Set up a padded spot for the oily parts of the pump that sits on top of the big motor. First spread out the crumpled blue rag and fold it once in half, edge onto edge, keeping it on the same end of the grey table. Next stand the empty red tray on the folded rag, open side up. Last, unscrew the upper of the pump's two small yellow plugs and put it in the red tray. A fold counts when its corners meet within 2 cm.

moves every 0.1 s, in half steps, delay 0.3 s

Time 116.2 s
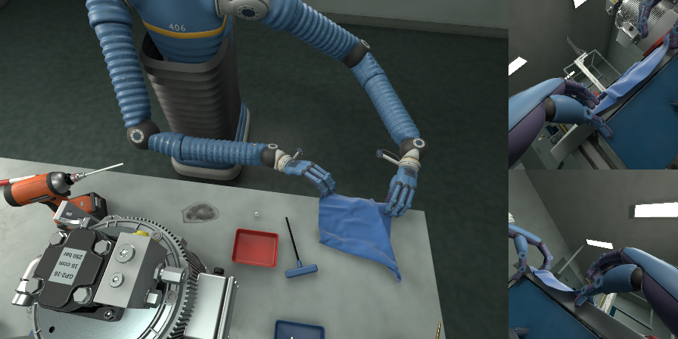C562 R566705336567527431519404480047t515510644i523572642m506572642r490573637e404710395 L618715325466563430527577557052t515491644i523424643m506423643r489425637e612696491

L503502512i500504499
L505502513m499507498
L505502513503498499500m499508498
L501502512i499504500
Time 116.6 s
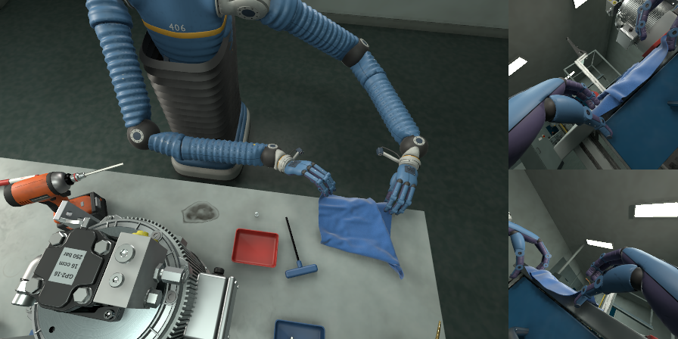C562 R566705336567527431519404480047t515510644i523572642m506572642r490573637e404710395 L618715327466563430527577557052t515491644i523425642m506424643r489425637e612696493

L501502507m500508498
hold
Lm500509498
L499502502
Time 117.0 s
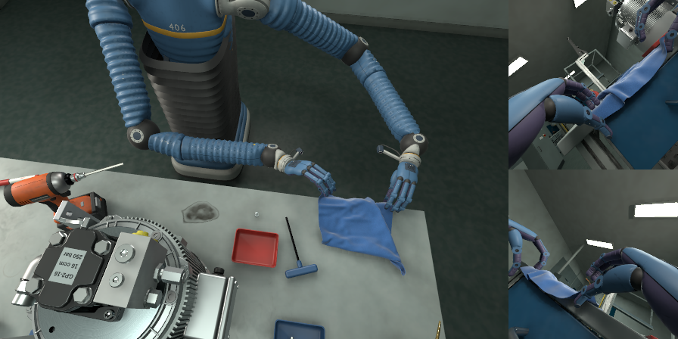C562 R566705336567527431519404480047t515510644i523572642m506572642r490573637e404710395 L619715329467564430527577558051t515491644i523426642m505424642r489425637e611696495

Li500505499
hold
Lm500509498
hold
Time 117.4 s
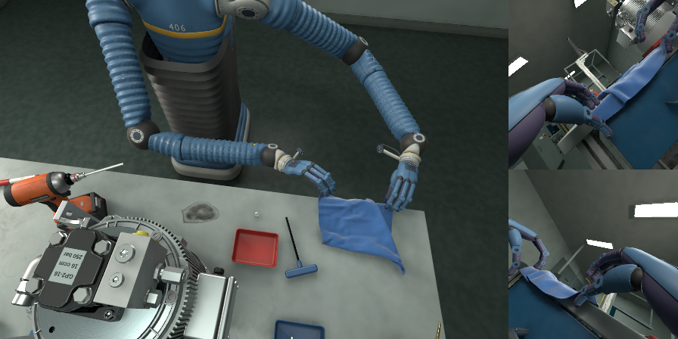C562 R566705336567527431519404480047t515510644i523572642m506572642r490573637e404710395 L619715330467564430527577557051t515491644i523426642m506425642r489425637e611696495

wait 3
Li499504500m500509499
Rt500502500i500498500m500497500r500498500 L499502502500500500500
R499498502t500505500i500496500m500495500r500495500 L498500504491500505500
Rt500505500i500496500m500495500 L497498507482500510500i500503500m501509498
R498500504t500505500i500496500m500495500r500495500 L494502508474500512500
R497498503t499505500i500496500m500495500r500495500 L491504505472500513500i501500500m500505498e436586477
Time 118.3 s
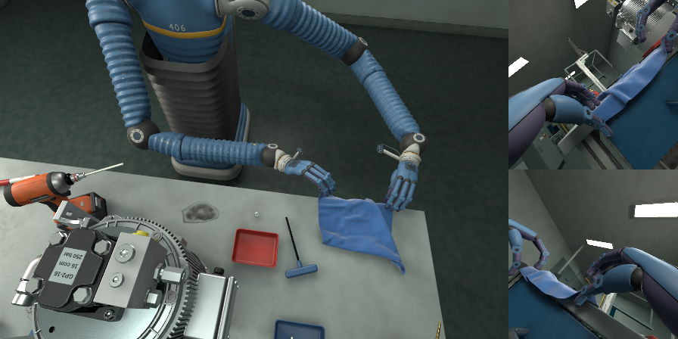C562 R566705336567527431519404480044t515512644i523571642m506570642r490572637e404710395 L619714330467562429527578556049t515491644i523427642m506427642r489425637e611696495

R497500503t499505500i500496500m500495500r500495500 L487506500475500511500i500497500m500502499e453560478
Rt500505500i500496500m500495500r500495500 L487504494483500508500m500501500e476530480
R498500504t500505500i500496500m500495500r500495500 L486500487491500505500m500499500e495508482
Rt500505500i500496500m500495500r500495500 L489496486i500499500e507494485
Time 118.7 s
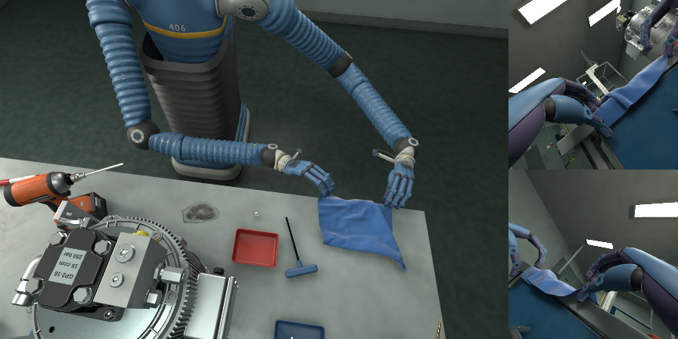C562 R566706336567527431519404480030t515519644i523565642m506563642r490565637e403710395 L618714330462546420519589541046t515491644i523429642m506432641r489425637e600712493

R497500501t500505500i500496500m500495500r500495500 L493490497m499499500e509492495
R497500501t500505500i500496500m500495500r500495500 L498482508m499498501e505494503
R497500503t500504500i500496500m500495500r500495500 L499476513m500497501e505496504
R498498504t500504499i500496500m500495500r500495500 L499474511m500497501e503494503
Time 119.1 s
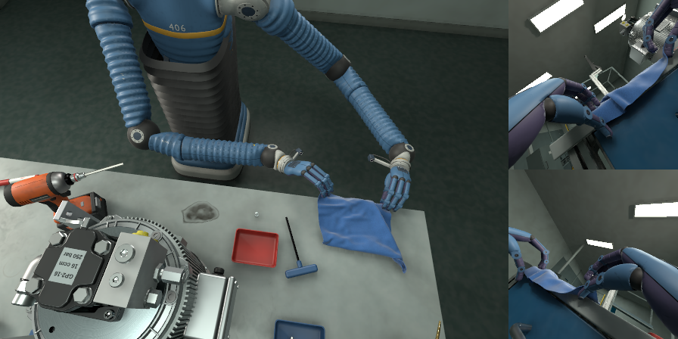C562 R566707337567527431519404480020t515524644i523561642m506558642r490559637e403711395 L616715328461540417517592536048t515491644i523427642m506430641r489425637e598714491

R498500504t500504499i500496500m500495500r500495500 L500476509e504494502
R498500504t500504499i500496500m500495500r500495500 L499474506m500498500e505494498
Rt500505499i500495500m500495500r500495500 L498476504m500499500e505494498
R497498501t500505499i500495500m500495500r500495500 L499476502e504496495
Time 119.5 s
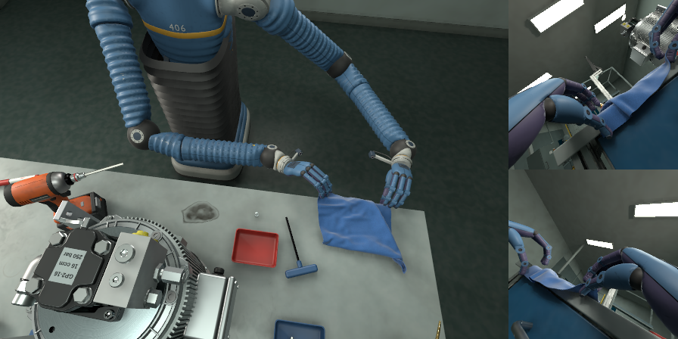C562 R566708337567527431519404480007t515531644i523555642m506550642r490552637e403711395 L616711329461540417517592536049t515491644i523426642m506427642r489425637e599712493

Rt500505499i500495500m500494499r500495500 Le503498495
Rt499500500i500494500r500496500
Ri500494499m500498498
R499496502i500493499
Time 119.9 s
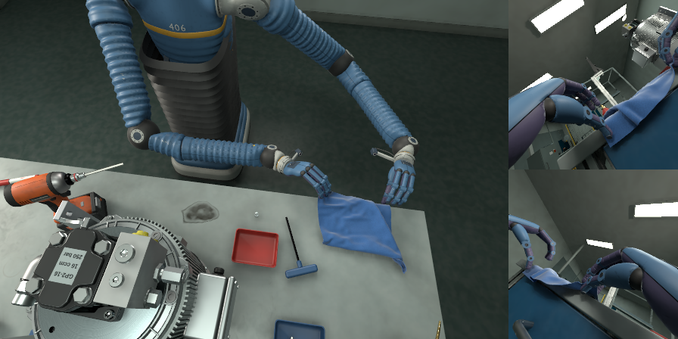C562 R566708337568527431519404480000t515536643i523550643m506547643r490545637e403711395 L616707330461540417517592536050t515491644i523426642m506426642r489425637e601710494

Rt500508500i499495498m500496498
Rt501520498i497490495m499492497
Rt502531495i495486492m499489495
Rt503533494i495485491m499489494
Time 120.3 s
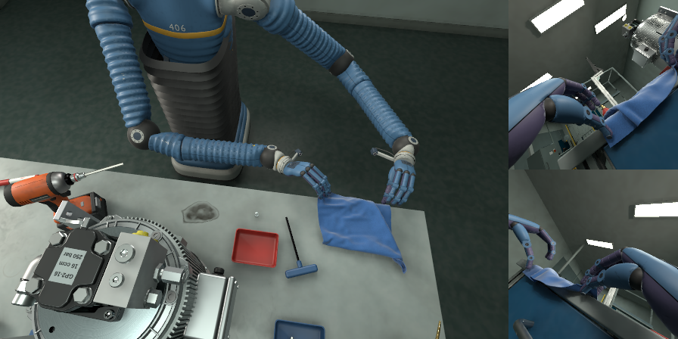C562 R566708337567527431519404480000t515533644i524546643m506546643r490542637e403711395 L616707330461540417517592536050t515491644i523426642m506426642r489425637e601710494

hold
hold
Ri497484491
hold
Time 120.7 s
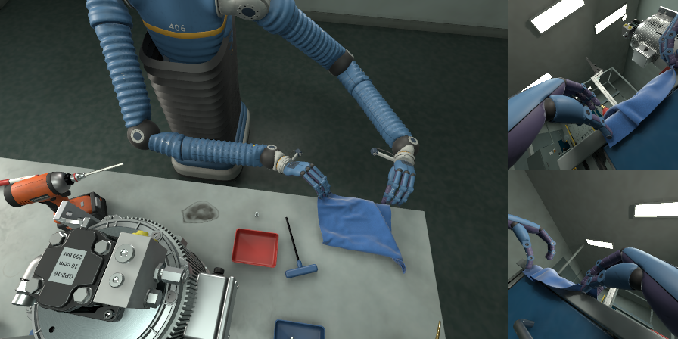C562 R566708337568527431519404480000t514536644i522546643m506545643r490542637e403711395 L616707330461540417517592536050t515491644i523426642m506426642r489425637e601710494

hold
hold
hold
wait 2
L502500510503500499500
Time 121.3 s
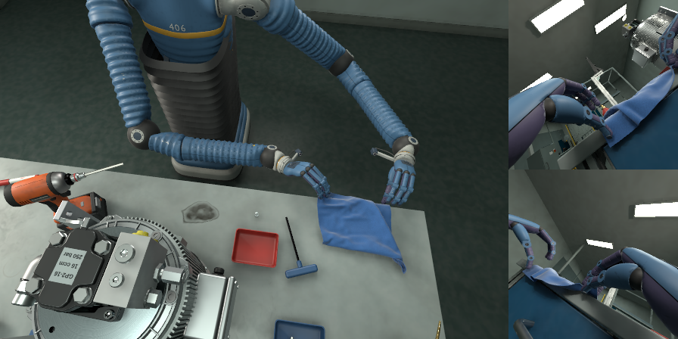C562 R566708337567527431519404480000t513537644i520547643m506547644r490542637e403711395 L616707330461540417517592536050t515491644i523426642m506426642r489425637e601710494

L505506513506500496500
L504508506515500491500
L502506496524500487500
L500506491528500487500e550430497
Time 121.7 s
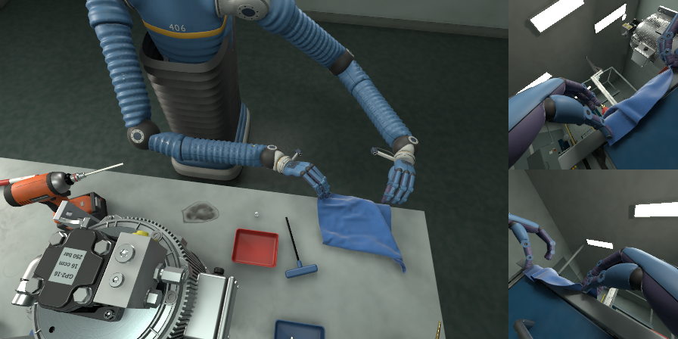C562 R566708337567527431519404480000t513537644i520547643m506547644r490542637e403711395 L616708331461541418517591538050t515491644i523426642m506426642r489425637e601710495

L499508493526500488500e537446491
L500508496515500491500
L501508498506500496500
L500510500
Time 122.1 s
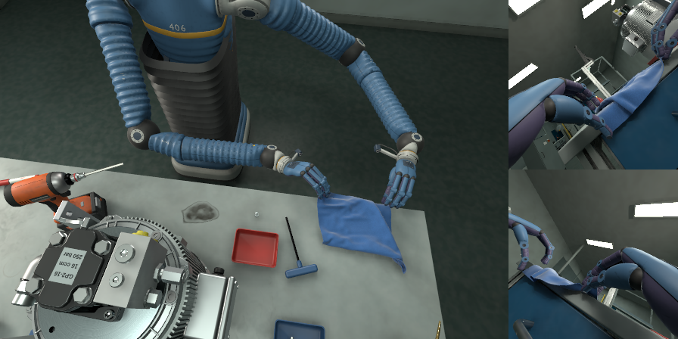C562 R566708337567527431519404480000t513537644i520547643m506547644r490542637e403711395 L617711330465558426524582552050t515491644i523426642m506426642r489425637e609698497

L499508502
hold
L497500501
L497500497
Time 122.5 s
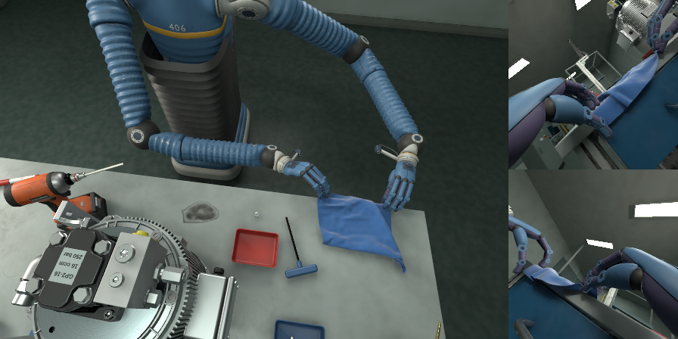C562 R566708337567527431519404480000t513537644i520547643m506547644r490542637e403711395 L617714330466562429527579556050t515491644i523426642m506426642r489425637e612694496

L498498495m500502500
L497498492i500502500m500503500
L497498492
L497498492m500503500
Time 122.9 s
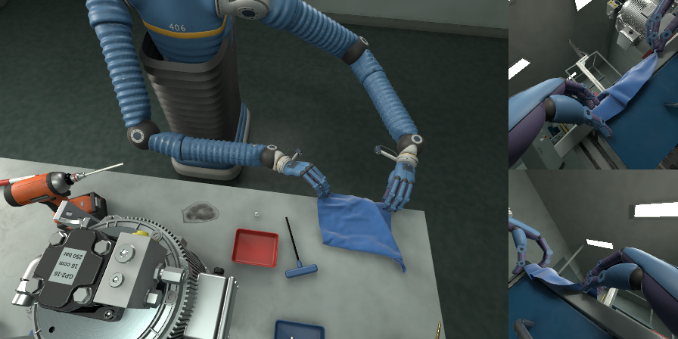C562 R566708337567527431519404480000t513537644i520547643m506547644r490542637e403711395 L617715329466562429527579556052t515491644i523425642m506424642r489425637e611695496

L497500492m500503500
L497500492i500502499
L497500492m500504499
hold
